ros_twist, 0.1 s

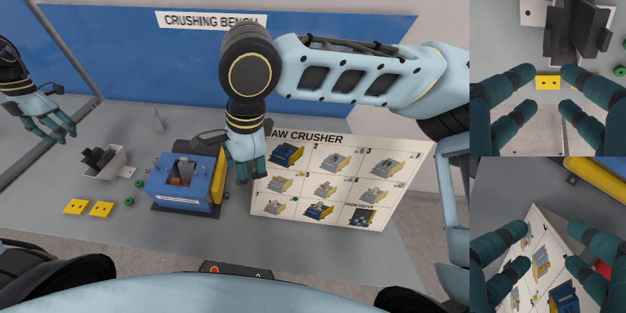R 322 9 247, -1 -1 -100, 89 45 -1, 32, tips 19 -24 131, 19 24 131, -19 24 131, -19 -24 131. L 419 568 203, -18 1 -98, -5 -100 0, 19, tips 19 18 131, 19 -18 131, -19 -17 131, -19 18 131. Camera 128 9 547, 60 5 -80, 9 -100 0

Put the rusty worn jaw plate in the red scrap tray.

right_twist: {linear: {x: 0.005, y: 0.192, z: -0.031}, angular: {x: 0.00, y: 0.00, z: -0.55}}
right_gripper: {position: 0.033}
right_thumb: {thumb_x: 0.000, thumb_y: 0.000, thumb_z: 0.000}
right_index: {index_x: 0.000, index_y: 0.000, index_z: 0.000}
right_middle: {middle_x: 0.000, middle_y: 0.000, middle_z: 0.000}
right_ring: {ring_x: 0.000, ring_y: 0.000, ring_z: 0.000}
left_twist: {linear: {x: 0.000, y: 0.000, z: 0.000}, angular: {x: 0.00, y: 0.00, z: 0.00}}
left_gripper: {position: 0.019}
left_thumb: {thumb_x: 0.000, thumb_y: 0.000, thumb_z: 0.000}
left_index: {index_x: 0.000, index_y: 0.000, index_z: 0.000}
left_middle: {middle_x: 0.000, middle_y: 0.000, middle_z: 0.000}
left_ring: {ring_x: 0.000, ring_y: 0.000, ring_z: 0.000}
